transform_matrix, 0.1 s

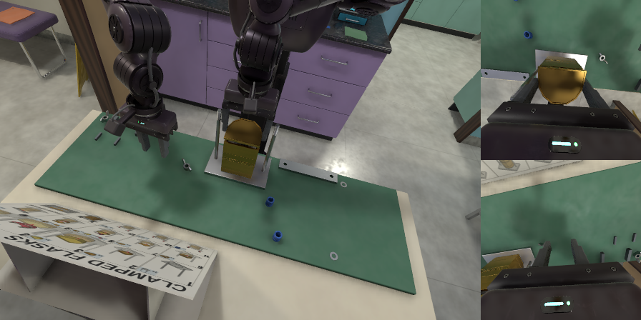R 514 -197 982, 0 0 -100, -9 -100 0, 40. L 425 3 1035, 0 0 -100, 2 -100 0, 89. Base. Camera 873 47 1466, -63 -6 -77, -24 96 12
right matrix: 0.996 -0.088 -0.001 0.514 -0.088 -0.996 0.002 -0.197 -0.001 -0.002 -1.000 0.982; gripper: 0.040
left matrix: 1.000 0.024 -0.001 0.425 0.024 -1.000 0.000 0.003 -0.001 0.000 -1.000 1.035; gripper: 0.089
base: 0.000 0.000 0.000

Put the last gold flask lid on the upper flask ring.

left matrix: 1.000 0.024 -0.002 0.423 0.024 -1.000 0.001 0.003 -0.002 -0.001 -1.000 1.033; gripper: 0.074
